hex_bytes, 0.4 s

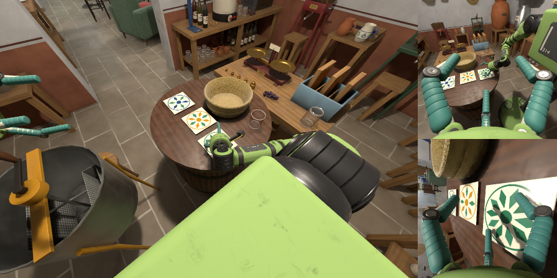R 41 547 387, -2 57 82, 87 41 -26, 102. L -305 193 197, 93 10 36, 36 -42 -83, 102. Camera 597, 0 83 55, 100 0 0

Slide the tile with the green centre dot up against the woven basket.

79D8237FF800800800019800800800800800800000
